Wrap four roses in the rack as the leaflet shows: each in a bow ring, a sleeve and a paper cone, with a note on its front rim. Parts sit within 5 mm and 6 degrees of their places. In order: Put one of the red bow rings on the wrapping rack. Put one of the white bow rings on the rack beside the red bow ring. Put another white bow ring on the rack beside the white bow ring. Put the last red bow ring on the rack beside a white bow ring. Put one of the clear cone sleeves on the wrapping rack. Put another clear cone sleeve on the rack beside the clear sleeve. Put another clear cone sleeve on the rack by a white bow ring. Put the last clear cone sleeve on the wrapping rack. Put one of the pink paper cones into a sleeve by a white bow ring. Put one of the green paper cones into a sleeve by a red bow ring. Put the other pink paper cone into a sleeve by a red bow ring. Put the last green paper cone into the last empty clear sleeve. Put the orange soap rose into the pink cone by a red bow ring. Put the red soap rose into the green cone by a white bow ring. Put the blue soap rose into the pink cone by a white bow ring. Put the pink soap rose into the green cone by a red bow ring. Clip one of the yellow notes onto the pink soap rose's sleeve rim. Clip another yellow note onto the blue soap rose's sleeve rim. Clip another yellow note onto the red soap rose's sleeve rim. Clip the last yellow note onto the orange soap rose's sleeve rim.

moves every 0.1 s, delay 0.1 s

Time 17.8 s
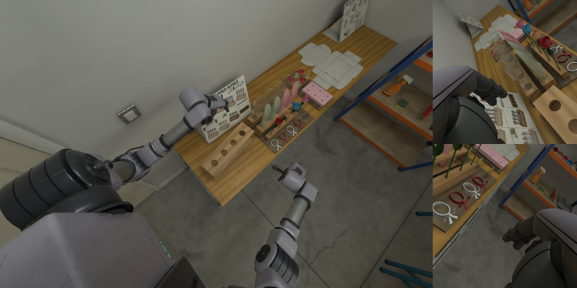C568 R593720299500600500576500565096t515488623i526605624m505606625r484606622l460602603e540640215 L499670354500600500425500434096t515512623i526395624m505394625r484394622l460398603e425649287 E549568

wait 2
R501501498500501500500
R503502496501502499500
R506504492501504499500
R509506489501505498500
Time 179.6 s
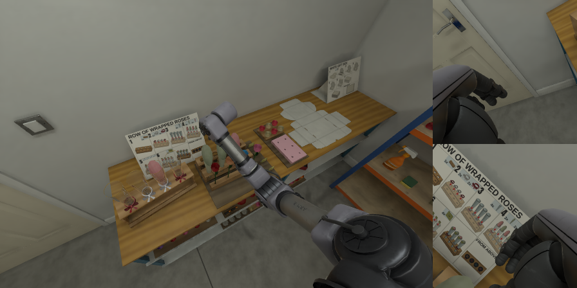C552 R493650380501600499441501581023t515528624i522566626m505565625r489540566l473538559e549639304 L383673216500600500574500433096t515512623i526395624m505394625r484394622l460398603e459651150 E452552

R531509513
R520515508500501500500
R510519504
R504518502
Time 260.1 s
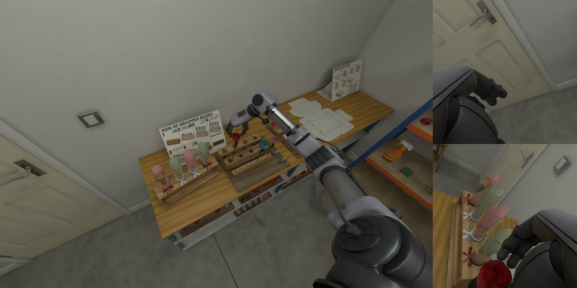C553 R524656387498600499400498494038t514520625i523574625m505573625r489541561l473539555e588617320 L381674217500600500574500433096t515512623i526395624m505394625r484394622l460398603e457652151 E452552

R481465511500498500500t501505499
R480464510500498500500
R479463507500498500500
R478462505501498500500
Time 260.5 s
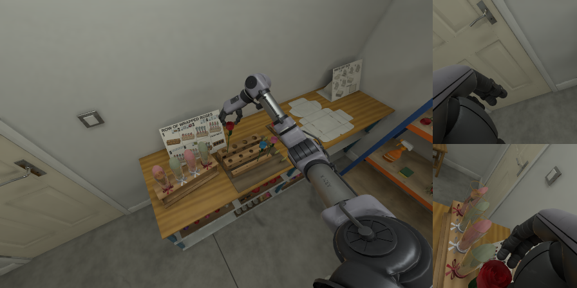C553 R516640392498600499400497491038t514520624i523574625m505573625r489541561l473539555e574615326 L381674217500600500574500433096t515512623i526395624m505394625r484394622l460398603e457652151 E452552

R479462502501498500500
R477462500500497500500
R472466496
R468471491500498500500
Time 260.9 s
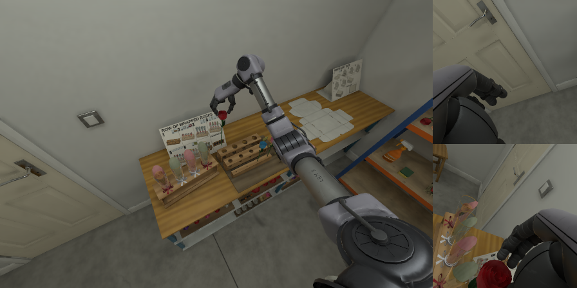C553 R504622392497600499401497488038t514520624i523574625m505573625r489541561l473539555e556608331 L381674217500600500574500433096t515512623i526395624m505394625r484394622l460398603e457652151 E452552

R464480486500498500500
R462488483
R460494480500499500500
R460497478
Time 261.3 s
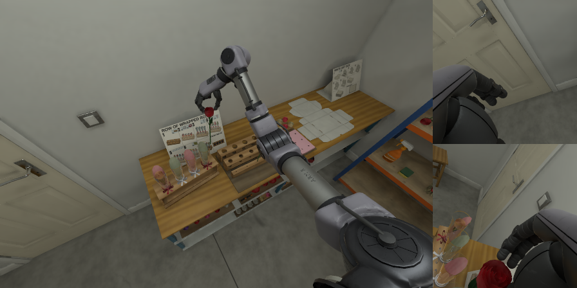C552 R488616385497600500401497486038t514520624i523574625m505573625r489541561l473539555e543608329 L381674217500600500574500433096t515512623i526395624m505394625r484394622l460398603e457652151 E452552

R461499478500499500500
R460499477
R460499477500499500500
R461499478
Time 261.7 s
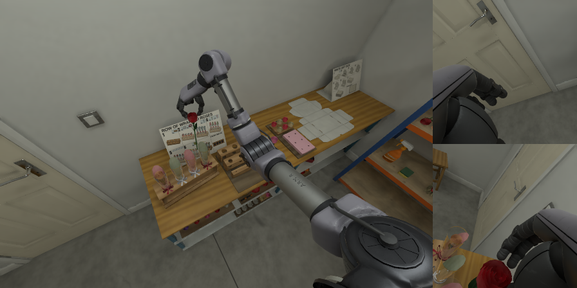C553 R471615376498600500401498484038t514520624i523574625m505573625r489541561l473539555e530610324 L381674217500600500574500433096t515512623i526395624m505394625r484394622l460398603e457652151 E452552

R461499478500499500500
R462499479
R462500479t502505500
R466503481501499501500
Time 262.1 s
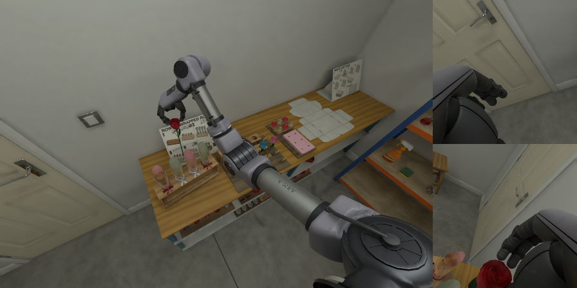C553 R457615368498600499401498484038t514520624i523574625m505573625r489541561l473539555e519610319 L381674217500600500574500433096t515512623i526395624m505394625r484394622l460398603e457652151 E452552

R474511485
R484519490
R492522495
R497520498500500500500
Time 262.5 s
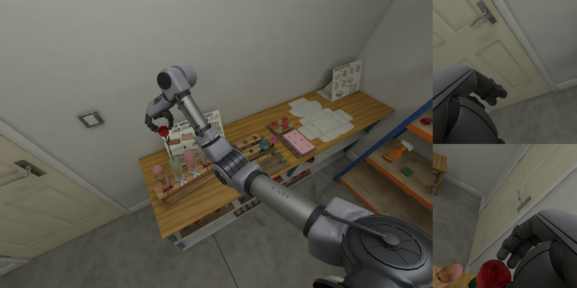C553 R447621362497600500402497483038t516520625i523574625m505572625r489541561l473539555e512611312 L381674217500600500574500433096t515512623i526395624m505394625r484394622l460398603e457652151 E452552

R500515500
R500511500
Rt499505499m500499500
hold
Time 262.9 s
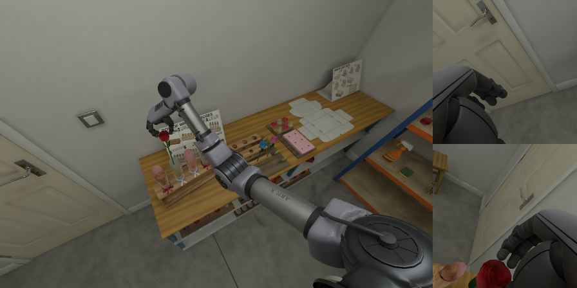C553 R446627362497600500402497483038t516520625i523574625m505572625r489541561l473539555e512615311 L381674217500600500574500433096t515512623i526395624m505394625r484394622l460398603e457652151 E452552

hold
hold
R500503500
R500507500
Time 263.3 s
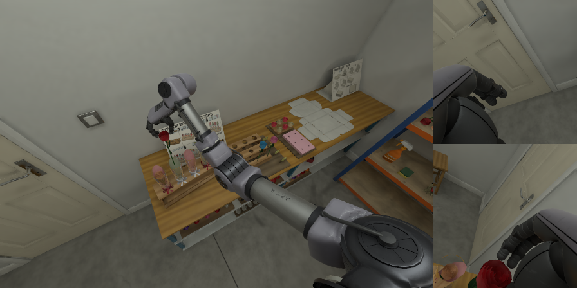C553 R446627362497600500402497483038t514520625i523574625m505573626r489541561l473539555e512615311 L381674217500600500574500433096t515512623i526395624m505394625r484394622l460398603e457652151 E452552

R500512500501500499500
R500515500
R500520500
R500523500501500500500
